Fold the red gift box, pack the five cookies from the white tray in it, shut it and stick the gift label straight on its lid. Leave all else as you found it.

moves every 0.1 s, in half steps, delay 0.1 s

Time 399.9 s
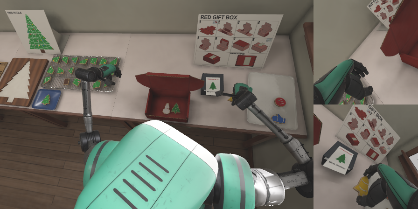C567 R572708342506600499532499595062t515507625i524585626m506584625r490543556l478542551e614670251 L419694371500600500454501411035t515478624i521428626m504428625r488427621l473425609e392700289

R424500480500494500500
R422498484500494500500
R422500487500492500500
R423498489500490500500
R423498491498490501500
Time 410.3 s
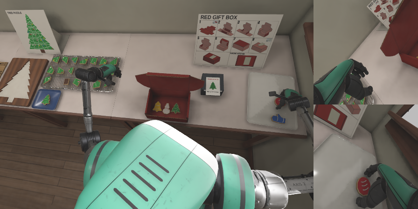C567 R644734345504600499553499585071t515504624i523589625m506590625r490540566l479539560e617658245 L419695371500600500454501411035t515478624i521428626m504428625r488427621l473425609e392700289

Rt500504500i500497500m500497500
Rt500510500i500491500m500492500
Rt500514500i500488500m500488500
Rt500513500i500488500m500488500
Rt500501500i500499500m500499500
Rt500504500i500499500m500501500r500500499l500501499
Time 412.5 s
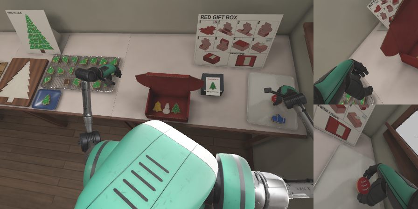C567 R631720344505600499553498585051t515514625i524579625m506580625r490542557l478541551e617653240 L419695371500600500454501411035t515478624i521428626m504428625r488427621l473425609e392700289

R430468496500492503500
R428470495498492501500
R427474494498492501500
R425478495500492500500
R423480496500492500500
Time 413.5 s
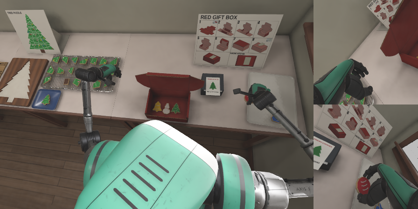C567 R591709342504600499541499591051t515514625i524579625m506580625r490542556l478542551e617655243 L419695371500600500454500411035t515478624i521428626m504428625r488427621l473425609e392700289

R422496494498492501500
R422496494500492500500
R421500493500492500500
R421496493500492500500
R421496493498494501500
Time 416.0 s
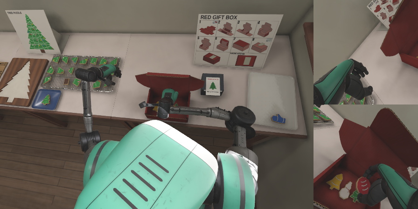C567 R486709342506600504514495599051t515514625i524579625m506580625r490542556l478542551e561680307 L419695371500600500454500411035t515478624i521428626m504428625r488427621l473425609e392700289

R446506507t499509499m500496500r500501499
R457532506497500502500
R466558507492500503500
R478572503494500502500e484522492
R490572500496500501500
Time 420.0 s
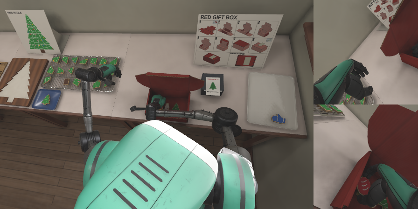C567 R473732344504600500515499599059t515510624i524583626m506584626r490543556l478542551e552686305 L419695371500600500454501411035t515478624i521428626m504428625r488427621l473425609e392700289

Rr500498507l501498505
Rl500500503
R502486499r500500504l500500503
R502470499r500500502l500500503
R500444500r500500502l500500502
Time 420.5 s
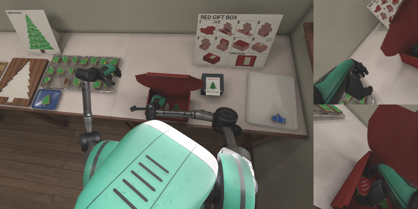C567 R473731344504600500515499599062t515508624i524585626m506586626r490541563l478540556e552686305 L419695371500600500454501411035t515478624i521428626m504428625r488427621l473425609e392700289

R498422501503500500500r500500502l501499502
R510412497506500501500
R530416493507500500500e528460515
R553440492e553450512
R571472489
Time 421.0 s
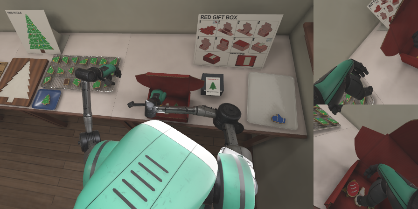C567 R477710343504600505515495599062t515508624i524585626m506586626r490541566l479539559e558676309 L419695371501600500454501411035t515478624i521428626m504428625r488427621l473425609e392700289

R587494487e584486480
R597498485
R604496484
R608496482
R607498485e598484437
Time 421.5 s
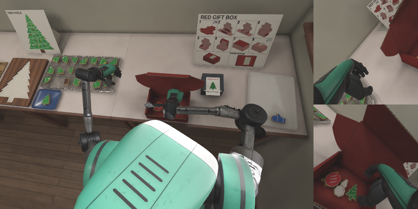C567 R502708340504600505515495599062t515508624i524585626m506586626r490541566l479539559e583674299 L419695371501600500454501411035t515478624i521428626m504428625r488427621l473425609e392700289

R604498487
R599498491496502501500
R596502490493504500500
R594502494493506500500
R594500497494506499500
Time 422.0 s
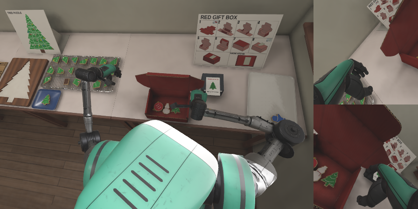C567 R529708337503600502516498599062t515508624i524585626m506586626r490541566l479539559e604669279 L419695371501600500454501411035t515478624i521428626m504428625r488427621l473425609e392700289

R596498503496508501500
R597500509498512501500
R597500512500512500500
R597500509499510498500
R597498502502508499500
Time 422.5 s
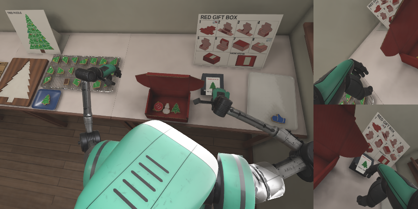C567 R554708338503600499525500597062t515508624i524585626m506586626r490541566l479539559e614661259 L419695371501600500454501411035t515478624i521428626m504428625r488427621l473425609e392700289

R595496491
R595498481
R596500476500502500500
R593500475
R591500476502502499500
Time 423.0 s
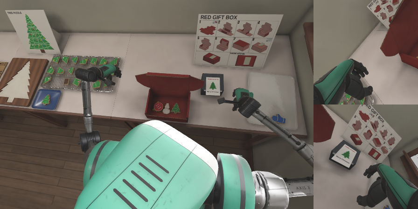C567 R580708334503600499528500596062t515508624i524585626m506586626r490541566l479539559e617650237 L419695371501600500454501411035t515478624i521428626m504428625r488427621l473425609e392700289

R593506478
R592514481
R593522483500502500500e491484460
R593528483
R591536479
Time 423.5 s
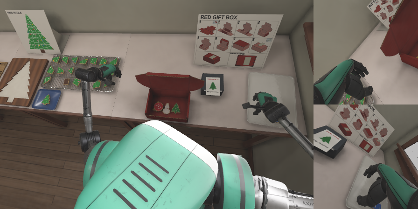C567 R602711330504600500529499596062t515508624i524585626m506586626r490541566l479539559e615643226 L419695371501600500454501411035t515478624i521428626m504428625r488427621l473425609e392700289

R587542474502502499500
R585546471
R580548470
R565542473
R544530483
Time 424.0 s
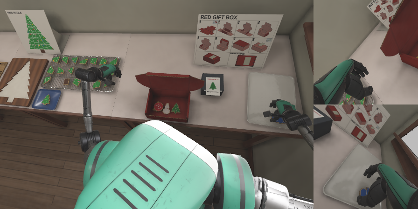C567 R625722323504600501530498595062t515508624i524585626m506586626r490541566l479539559e614640222 L419695371500600500454501411035t515478624i521428626m504428625r488427621l473425609e392700289

R523516491
R508506497
hold
hold
R503502500t500504500i500497500m500496500
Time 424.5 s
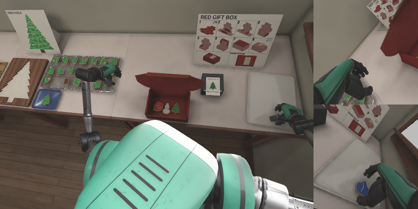C567 R631727321504600501530498595062t515508624i524585626m506586626r490541566l479539559e614640222 L419695371500600500454501411035t515478624i521428626m504428625r488427621l473425609e392700289

R507504503t500505500i500498500m500498499
R512510503t500502500m500498500
R517514503498500501500t500502500i500499500m500498500
R516516501t501506500i500496500m500496500r500500498l500500498
R508516501t501500500i500499500m500499500r500499500l500500501
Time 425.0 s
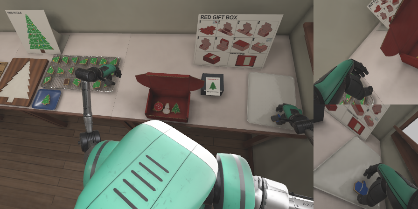C567 R634730321503600500530499595053t515513624i524582626m506581625r490541566l479539559e615642224 L419695371500600500454501411035t515478624i521428626m504428625r488427621l473425609e392700289

R503518500t500499500r500500501l500500501
R500518500l500500501
R500516500
R500512500t500499500
R500506500
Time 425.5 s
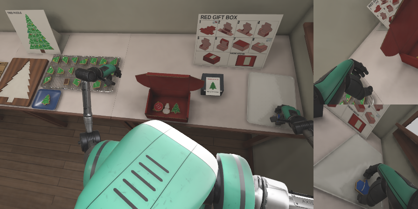C567 R635734321503600500530499595054t515512624i524581626m506581625r490540566l479539560e615643226 L419695371500600500454501411035t515478624i521428626m504428625r488427621l473425609e392700289

hold
hold
Rt500506500i500494500m500494500
Rt500511500i500489500m500489500
Rt500512500i500488500m500488500
Rt500502500i500501500m500499499r500500499
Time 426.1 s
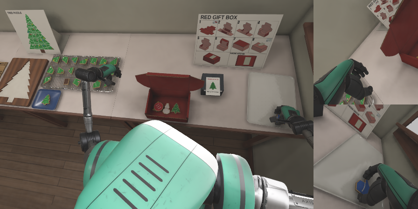C567 R635734321504600500530499595045t515515625i524572626m506578627r490540566l479539560e615643226 L419695371500600500454501411035t515478624i521428626m504428625r488427621l473425609e392700289

Rt500506499i500503500m500497498r500500497l500500498
Rt500508499m500496498
Rt500511498i500497499m500493498r500500497l501500497
Rt500510499r500500497
Rm500492499l501501497
Rr500500497
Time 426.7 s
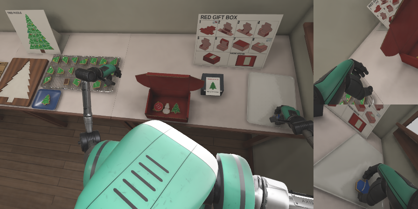C567 R635734321504600500530499595044t515516624i524572625m506579625r490540562l479539556e615643226 L419695371500600500454501411035t515478624i521428626m504428625r488427621l473425609e392700289

Rr500500497l500500498
Rt500510499i499499500m500491498l500500498
R500498500t500511499r500501497l500500498
R500494500l500501498
R500490500i500499500m499490498
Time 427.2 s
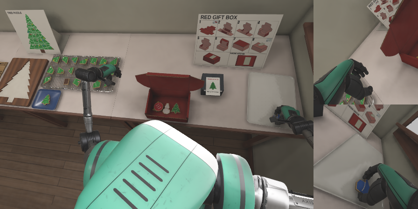C567 R635734321503600500530499595044t516516625i523571625m507579626r491541558l479540552e615643226 L419695371500600500454501411035t515478624i521428626m504428625r488427621l473425609e392700289

R500486500r499501499l500501499
R502484499
R502486499
Rr500501499l500501499
hold
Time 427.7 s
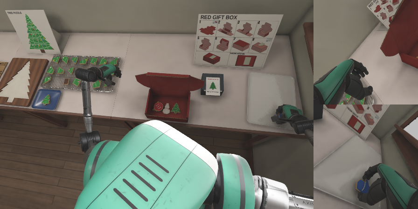C567 R635731321504600500530499595043t516517625i523571625m506579626r490542556l478542551e615642225 L419695371500600500454501411035t515478624i521428626m504428625r488427621l473425609e392700289

hold
R492488503
R485474506
R471460508t499510498m501490498
R460454509
R448454513e496500488
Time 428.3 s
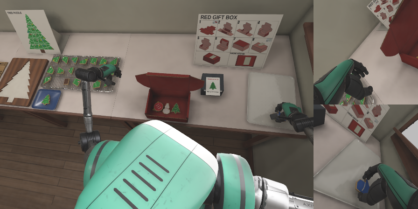C567 R629724323504600500530499595043t516517624i523571625m506579626r490542556l478542551e614640223 L419695371500600500454501411035t515478624i521428626m504428625r488427621l473425609e392700289

R442460515
R437468515
R434470518500498500500
R434474518500496500500
R433476516498496501500
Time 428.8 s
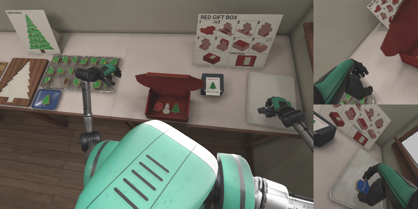C567 R614715327504600500529498596043t515517624i523571625m507579626r490542556l478542551e614641222 L419695371500600500454501411035t515478624i521428626m504428625r488427621l473425609e392700289

R430478516498496501500
R428480520
R428482520500496500500
R430486518
R431490517500496500500
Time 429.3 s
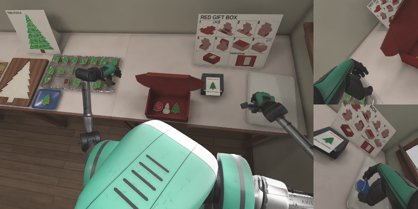C567 R594710332504600500526499597043t515517624i523571625m507579626r490542556l478542551e616645230 L419695371500600500454500411035t515478624i521428626m504428625r488427621l473425609e392700289

R431492517
R431494517500496500500
R428496517
R427498515500498500500
R424498515501498502500
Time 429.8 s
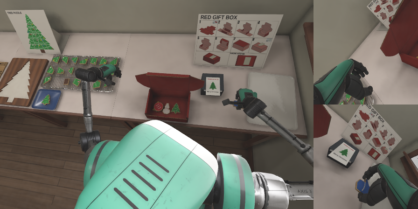C567 R577709336504600500523499597043t515517624i523571625m507579626r490542556l478542551e617651239 L419695371500600500454500411035t515478624i521428626m504428625r488427621l473425609e392700289

R425500512500496500500e494528561
R425502509500496500500
R427498505500496500500
R427500498
R428496495500496500500
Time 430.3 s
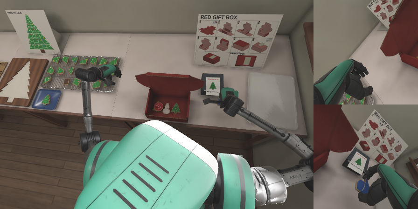C567 R555708338504600500521499598043t515517624i523571625m507579626r490542556l478542551e614661258 L419695371500600500454500411035t515478624i521428626m504428625r488427621l473425609e392700289

R428496492500496500500
R428498492500496500500
R427500494500496500500
R427500494502496499500e465522562
R426498496503496500500
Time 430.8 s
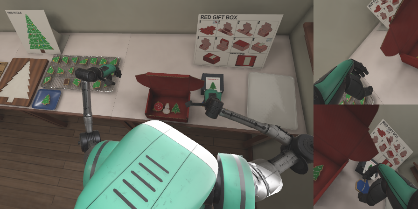C567 R536708337504600501517498599043t515517624i523571625m507579626r490542556l478542551e607669274 L419695371500600500454500411035t515478624i521428626m504428625r488427621l473425609e392700289

R424498497504496499500
R424500500504498499500
R425500502504498499500
R427500505504498499500e443516558
R426502506503498500500
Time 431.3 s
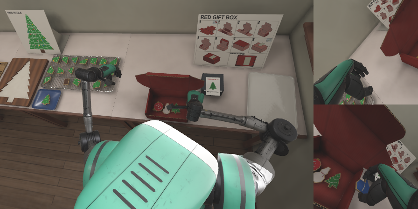C567 R516708337505600505515494599043t515517624i523571625m507579626r490542556l478542551e593675290 L419695371500600500454500411035t515478624i521428626m504428625r488427621l473425609e392700289

R425502509
R433508509
R445518510498500501500
R461544508494500502500e464516516
R472568505493500500500
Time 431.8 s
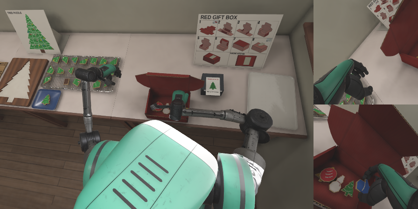C567 R501711339504600504514495599043t515517624i523571625m507579626r490542556l478542551e580678299 L419695371500600500454501411035t515478624i521428626m504428625r488427621l473425609e392700289

R486576505496500501500
R497570502
R503556500500500503500
R503540498
R502522499500500500500
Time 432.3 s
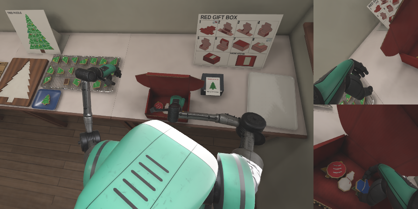C567 R498729340503600501514499599043t515517624i523571625m507579626r490542556l478542551e577685297 L419695371500600500454501411035t515478624i521428626m504428625r488427621l473425609e392700289

R499512498
R497506500e500496503
R498504501
R500504500
hold
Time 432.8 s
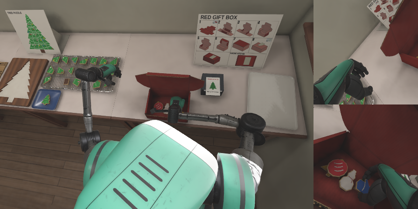C567 R498732340504600501514499599043t515517624i523571625m507579626r490542556l478542551e577685297 L419695371500600500454501411035t515478624i521428626m504428625r488427621l473425609e392700289

hold
R500502500
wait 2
Rt499508499m500492498
Rt500503500m500497500
Rt500499500i500501500m500501500
Rt500499500i500502500m500501500
Rt500498500i500503500m500502500
Rt500498500i500503500m500502500
Rt500494500i500507500m500506500r500499502l500499501
Rt500495500i500509501m500507500r500497503
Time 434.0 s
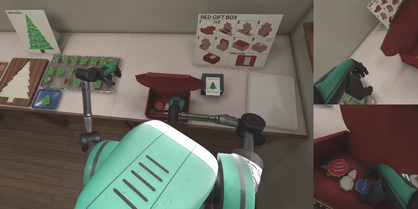C567 R498732340504600501514499599049t515513624i523574625m507581626r490542556l478542551e577685297 L419695371500600500454501411035t515478624i521428626m504428625r488427621l473425609e392700289

Rt500497500r500498506l501498505
Ri500504500l500499503
R500498500t500501500m499502500r500500503l501499506
R500484500r500500502
R501466502m499500500r500500502l501499504
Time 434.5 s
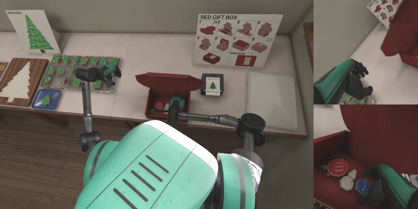C567 R498732340504600501514499599060t515510624i523583625m506587625r490540562l479540557e577685297 L419695371500600500454501411035t515478624i521428626m504428625r488427621l473425609e392700289

R500438500m500497500r500500502
R502418499m501496500r500500502
R513410498502500499500r500500502e509464513
R531416495503500500500m500498500
R554436493502502506500
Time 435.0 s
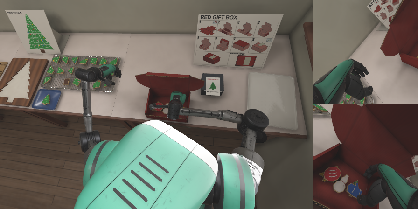C567 R501711340503600502514498599058t515510624i523583625m507584625r490540566l479539560e580678299 L419695372501600500454501411035t515478624i521428626m504428625r488427621l473425609e392700289

R573462492499504513500
R587478494497504517500e589482432
R594482497497504520500
R594478497496506525500
R591476496498508531500
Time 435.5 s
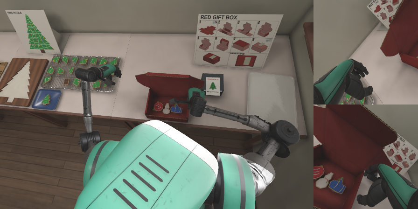C567 R523704338487599500518502598058t515510624i523583625m506583625r490540566l479539560e602673280 L419695372501600500454501411035t515478624i521428626m504428625r488427621l473425609e392700289

R589478498499510533500
R586480500499510533500
R581480506499508533500
R579478515499508533500
R573474526499510533500
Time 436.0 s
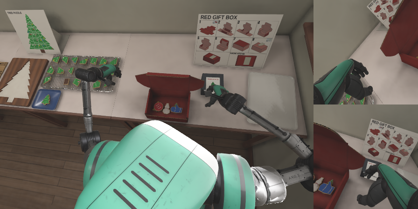C567 R544698339458591502524510597058t515510624i523583625m506583625r490540566l479539560e616659251 L419695371501600500454501411035t515478624i521428626m504428625r488427621l473425609e392700289

R570474539500510534500
R564474555500508534500
R560474563500508532500
R544478555500508524500
R528486536500506517500
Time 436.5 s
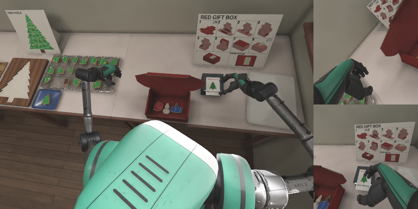C567 R558691352436576505528517595058t515510624i523583625m506583625r490540566l479539560e617656247 L419695371500600500454501411035t515478624i521428626m504428625r488427621l473425609e392700289

R513492518
hold
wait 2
R500500500
B499500500
B493502500
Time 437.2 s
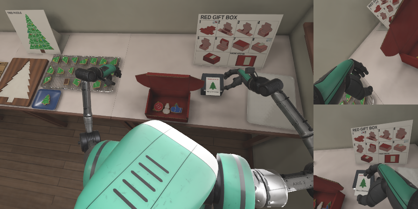C567 R561690355432573506528518594058t515510624i523583625m506583625r490540566l479539560e616658249 L419695371500600500454501411035t515478624i521428626m504428625r488427621l473425609e392700289

B481505500
B467508500
B455511500
B446513500
B441514500
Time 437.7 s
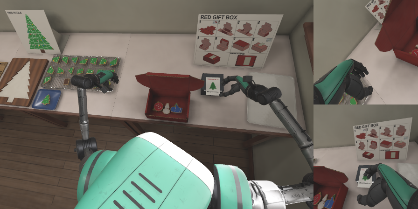C567 R555690341432573506528519594058t515510624i523583625m506583625r490540566l479539560e610658231 L414695357500600500454500411035t515478624i521428626m504428625r488427621l473425609e385700271

B440515500
B443514499
B449512499
B459510500
B471508500
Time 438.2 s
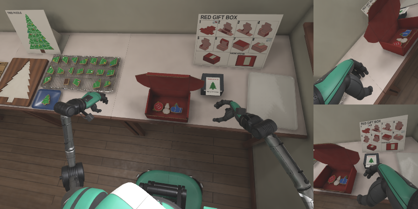C567 R545689313432573507529518594058t515510624i523583625m506583625r490540566l479539560e601658208 L403694330501600501454501411035t515478624i521428626m504428625r488427621l473425609e376700248

B485504500
R501504509498500501500
hold
hold
hold
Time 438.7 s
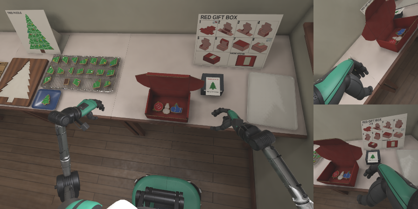C567 R542690307432573506529519594058t515510624i523583625m506583625r490540566l479539560e598658200 L401695323500600500454500411035t515478624i521428626m504428625r488427621l473425609e373700240

hold
hold
R501502502
hold
hold
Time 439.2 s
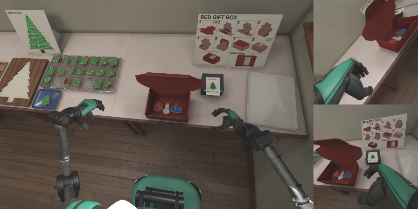C567 R542690307432573506529519594058t515510624i523583625m506583625r490540566l479539560e598658200 L401695323500600500454500411035t515478624i521428626m504428625r488427621l473425609e373700240

hold
E505499
E525496
E555492
E584488
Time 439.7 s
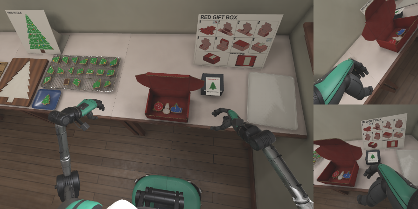C567 R542690307432573506529519594058t515510624i523583625m506583625r490540566l479539560e598658200 L401695323500600500454501411035t515478624i521428626m504428625r488427621l473425609e373700240

E597487
E589488
E561492
hold
hold
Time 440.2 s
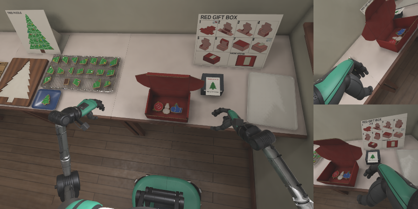C567 R542690307432573506529519594058t515510624i523583625m506583625r490540566l479539560e598658200 L401695323500600500454501411035t515478624i521428626m504428625r488427621l473425609e373700240

hold
hold
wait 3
Lt512494500i500491500m500496501
Lt539476493i502469497m500483503r499490502l499497500
Lt551456478i504446485m500450498r498467500l495485498
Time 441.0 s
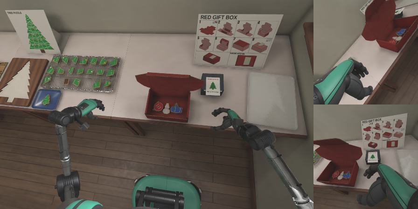C567 R542690307432573506529519594058t515510624i523583625m506583625r490540566l479539560e598658200 L401695323500600500454501411036t522475625i521422626m504425626r488427621l472425609e373700240

Lt538441462i504449479m500434484r496449491l492472492
Lt503439455i503467480m501447479r496447479l490464483
Lt488459470i502485488l493471483
Lt488480483i501491491m500490491r499486490
Lt494495497i501493493m500492492r500492493l499494494
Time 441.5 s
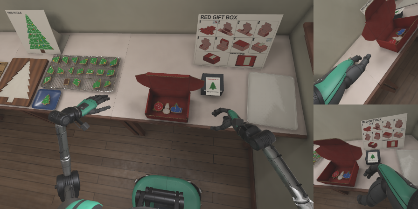C567 R542690307432573506529519594058t515510624i523583625m506583625r490540566l479539560e598658200 L401695323500600500454501411025t560399576i526362603m505354609r483363604l461383592e373700240

Ri500501500 Lt496499501r500494494l499497497
Rt513506501i501509500m500503500r500500501 Lr500495495l499497497
Rt540527495i502525496m500521501r500499513l499501503
Rt553551479i502542486m500544495r496523546l497505526 Lt500499499l500498497
Rt539568462i502544478m499559481r493574549l488536544 Ll500498497
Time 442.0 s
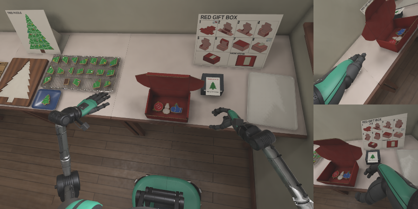C567 R542690307432573506529519594059t543525624i525600623m506597627r490538575l478539562e598658200 L401695323500600500454501411029t555397575i527357597m504347602r483355598l460378587e373700240

Rt499570454i501533477m498546477r492603514l485574528 Ll500499498
Rt484547467i501516486m498524482r496575489l484577498
Rt485521485i501508492m499508492r500531483l488547481 Lt501501500
Rt493506496m500503497r500510491
Rt497501500i500502498r500506494 Lt500500501
